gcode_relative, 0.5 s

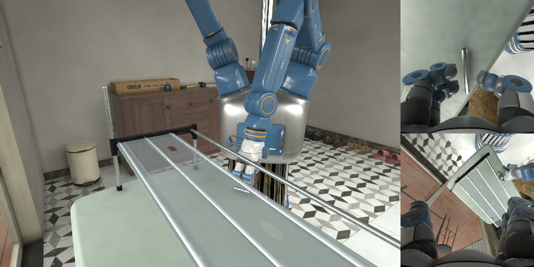R 458 -337 1323, 0 0 -100, 0 100 0, 115, tips 0 -72 116, 15 70 117, -15 70 117. L 463 -34 796, 17 -10 -98, -93 31 -19, 26, tips 0 25 108, 15 -23 109, -15 -24 109. Camera 1096 -23 1141, -92 -22 -32, -23 97 -2

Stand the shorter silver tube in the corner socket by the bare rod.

T2 G91 G1 X6.8 Y-3.1 Z-27.8 A3.7 B3.4 C0.1 S23.3
T2 M100 (thumb) 0.0 -1.6 -0.5
T2 M100 (index) 0.0 1.6 -0.5
T2 M100 (middle) 0.0 1.1 -0.9
